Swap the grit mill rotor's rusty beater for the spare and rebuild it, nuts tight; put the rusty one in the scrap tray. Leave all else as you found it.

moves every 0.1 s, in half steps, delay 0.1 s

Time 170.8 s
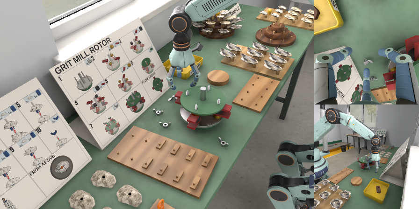C540 R514659472501600500514500401064t500457647i534520647m466519647e588555452

Rt500504500i499499500m501500500
Rt500508499i491495498m509494498
Rt500502500i505503501m496502501
hold
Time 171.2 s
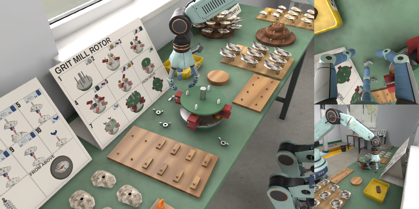C540 R514659472500600500514500401052t500463646i528516646m472516646e588555452

hold
hold
R498514498
R498526498
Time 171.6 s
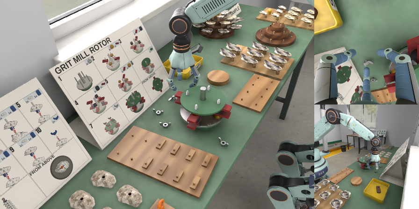C540 R514659472500600500514500401059t500463646i533519646m468518647e587555452

R496528499
R498522500
R500518500
R500514500
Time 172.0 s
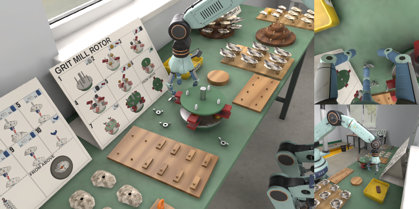C540 R514665472501600500514500401059t500463646i533519646m467519647e586558453

hold
R500506500
hold
Rm498502501
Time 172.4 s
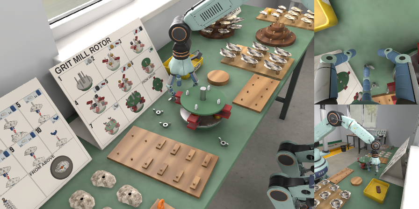C540 R514666472500600500514500401059t500463646i533519646m468518646e586558453

R503504504
R503504508
R503504508
R503504508m498501501
R504506510
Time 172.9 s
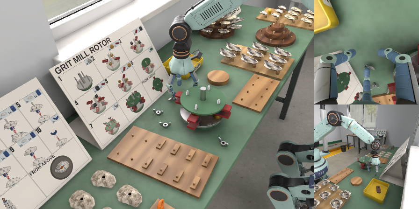C540 R514666473500600500514500401060t500463646i533519646m467520646e586558454

R502506512m498499501
R502506510
R501506508m499499501
R501502508
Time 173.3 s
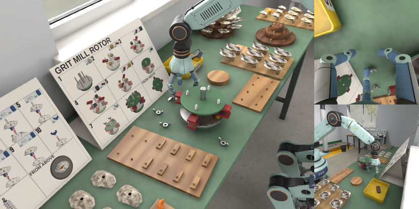C540 R515667475500600500514500401061t500463646i533519646m466519647e586559454

R502500510m501500499
R502498512m501500499
R504494512
R504482512
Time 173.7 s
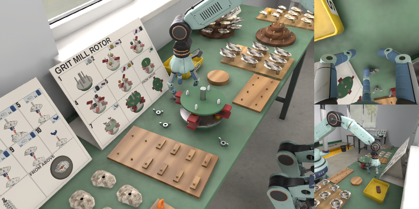C540 R515667477500600500514500401060t500463646i533519646m467519646e586559455

R499472506500502500500
R488478492500510500500
R480494475500518500500
R472500466500524500500
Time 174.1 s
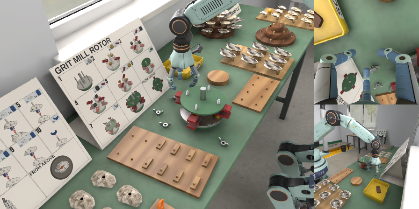C540 R514662477500600500509500400060t500463646i533519646m467519646e586558454

R472500464500524500500
R474500468500522500500
R482500475500518500500
R490500488
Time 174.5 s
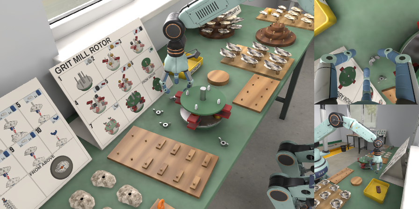C540 R508663469501600501491501400060t500463646i533519646m467519646e583561451

hold
hold
hold
hold
R514500502498496500500t500493500i505503500m495503500
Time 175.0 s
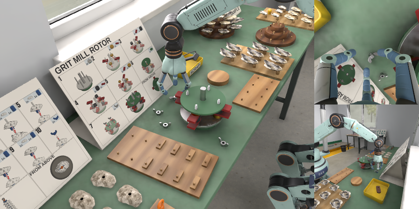C540 R507663469500600500490500401060t500463646i533519646m467519646e583561451

R529502505500492500500
R538502510500488500500
R540504510500486500500
R530510507500490500500
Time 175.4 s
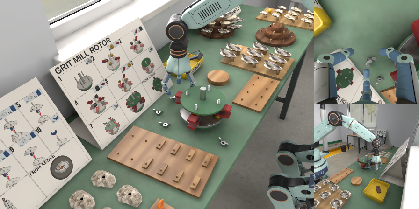C540 R513663470500600500497500400071t500456646i537521646m463522646e587556452

R517518503
R506518501
R500512500
hold
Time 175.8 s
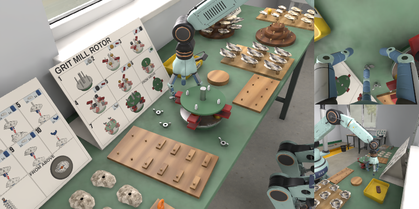C540 R517666471500600500500500400071t500456646i538522646m463522646e587556452

Rm499500501
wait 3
R500502500
R500498500m498501501
R503498504
R505500505
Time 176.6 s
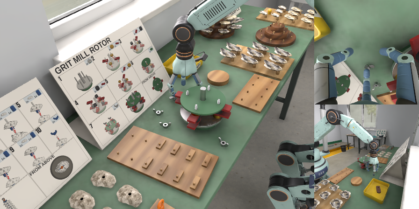C540 R517666471500600500500500400072t500456646i538522646m461522647e587556453

R505502503
R502506500m500499500
Rm501499500
hold
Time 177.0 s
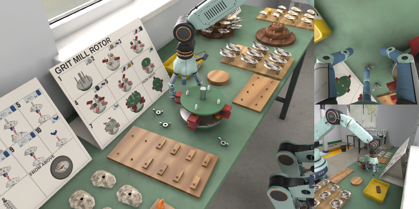C540 R517666471500600500500500400073t500456646i538522646m461523647e588555453

R503504504m501498500
R503504506
R503504506m501498500
R503504508
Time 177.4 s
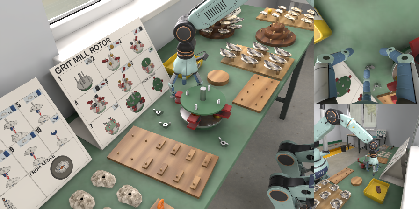C540 R518666472499600500500500400072t500456646i538522646m462523646e588555453

R503506508
R503506506
R503504504
Rm500501500
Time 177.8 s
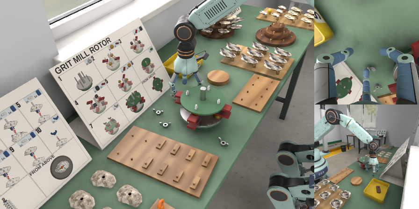C540 R518666473500600500500500400071t500456646i538522646m462521646e588556454

Rm500501500
hold
hold
R493488497500486500500t500512500i490494500m510494500
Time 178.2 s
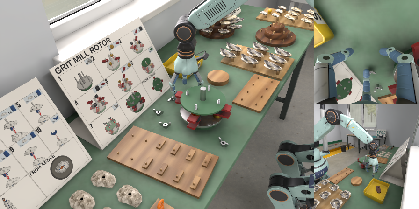C540 R518666473500600500500500400071t500456646i538522646m463521646e588556454

R487478492500470500500
R473484482500452500500t500511500i490494500
R457494475500436500500t500507499i491495498m509495498
R453500471500434500500t500502500i498499500m502499500
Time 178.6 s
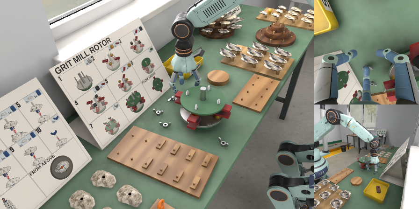C540 R514663471500600500527500404049t500468646i528516646m472516646e586558452

R459500472500442500500t500509497i489494496m512494496
R470500479500456500500t500499501i502501501m498501501
R480500487500472502500
R489500494500486502500
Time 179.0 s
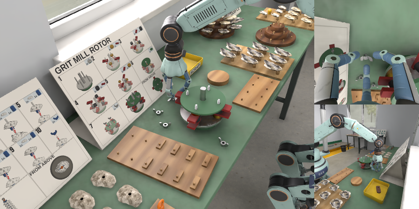C540 R505663465500600500563500422041t500471646i524514646m476514646e582563449

hold
hold
hold
hold
R502514502498494500500t500503499i497498499m503498499
